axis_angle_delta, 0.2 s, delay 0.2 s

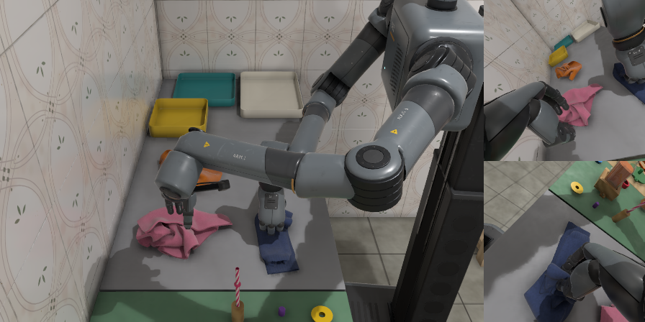R 387 139 851, 0 -48 -88, 0 88 -48, 2, tips 18 36 123, 24 55 125, 6 55 125, -13 48 121. L 592 301 1003, 0 -1 -100, -34 94 -1, 36, tips 17 -21 123, 26 -73 125, 6 -73 125, -15 -73 121. Base. Camera 380 1099 1734, 8 -81 -58, -99 -10 0

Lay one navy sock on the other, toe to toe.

right position: 0.4 0.8 -0.2; rotation: -0.91 -0.09 0.41 1.5; gripper: 0.0; thumb: 0.2 2.9 -1.3; index: -0.1 -1.8 -0.8; middle: 0.0 -0.9 -0.4; ring: 0.0 0.1 0.0
left gripper: 3.6; thumb: 0.0 0.0 0.0; index: 0.0 0.1 0.0; middle: 0.0 0.0 0.0; ring: 0.0 0.0 0.0
